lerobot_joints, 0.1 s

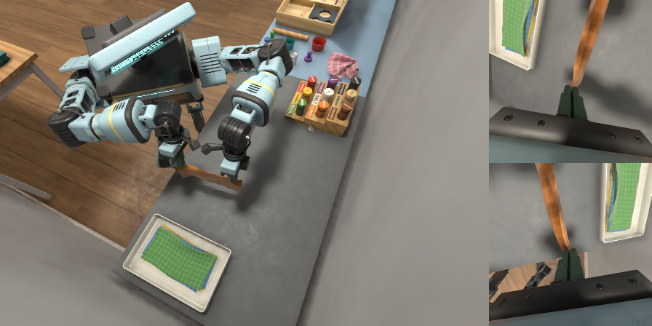R joints 143 -4 -87 79 96 -101 21, 494 74 193, 23 -12 -97, 84 -48 26, 2. L joints -21 138 62 90 114 -75 -78, 592 244 192, 21 -13 -97, -84 48 -25, 2. Torso joints 326. Base. Camera 909 244 927, -44 6 -89, 21 98 -4
{"right_j1.pos": 142.8, "right_j2.pos": -3.5, "right_j3.pos": -86.9, "right_j4.pos": 78.8, "right_j5.pos": 95.7, "right_j6.pos": -101.0, "right_j7.pos": 21.5, "right_grip.pos": 2, "left_j1.pos": -20.9, "left_j2.pos": 138.4, "left_j3.pos": 62.4, "left_j4.pos": 89.8, "left_j5.pos": 114.0, "left_j6.pos": -74.6, "left_j7.pos": -78.4, "left_grip.pos": 2, "t1.pos": 325.7, "forward.pos": 0.0, "left.pos": 0.0, "turn_left.pos": 0.0}

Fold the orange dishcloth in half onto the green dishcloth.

{"right_j1.pos": 142.9, "right_j2.pos": -3.5, "right_j3.pos": -86.9, "right_j4.pos": 78.8, "right_j5.pos": 95.7, "right_j6.pos": -101.0, "right_j7.pos": 21.5, "right_grip.pos": 0, "left_j1.pos": -20.9, "left_j2.pos": 138.3, "left_j3.pos": 62.3, "left_j4.pos": 89.9, "left_j5.pos": 114.0, "left_j6.pos": -74.5, "left_j7.pos": -78.4, "left_grip.pos": 3, "t1.pos": 325.7, "forward.pos": 56.4, "left.pos": -21.6, "turn_left.pos": -1.9}
